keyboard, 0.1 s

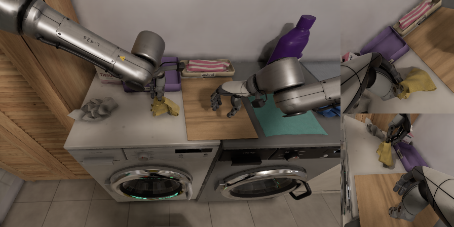R 194 456 411, 0 100 0, -71 0 70, 39, tips 14 23 134, 25 79 135, 6 78 136, -11 79 131. L -41 435 463, 0 98 -20, 0 -20 -98, 1, tips 18 -44 133, 24 -61 135, 6 -61 135, -11 -56 132. Base. Head 0 49. Camera 549, 0 75 66, 100 0 0

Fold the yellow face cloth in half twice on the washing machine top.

R> x1 L> d1 r3 w1 k1 q2 x1
